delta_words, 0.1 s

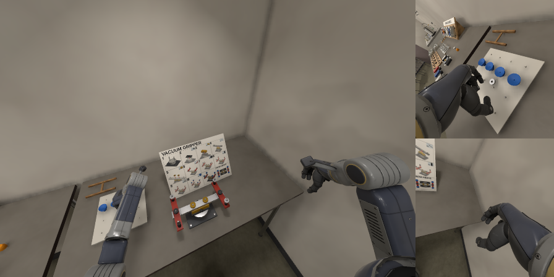R 366 436 298, 0 100 0, 33 0 94, 44, tips 15 18 124, 24 76 125, 6 76 125, -10 40 66, -22 39 59. L -409 704 365, 0 100 0, 100 0 -4, 23, tips 16 -21 106, 17 -73 108, 6 -44 74, -10 -40 66, -22 -39 60. Base. Camera 802, 0 61 79, 100 0 0

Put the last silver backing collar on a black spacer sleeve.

R right 0 open 1t500500500i500500500m500501500r500500500l500500500 L left 24 down 14 ccw 9t500500501i500500500m500500500r500500500l500500500
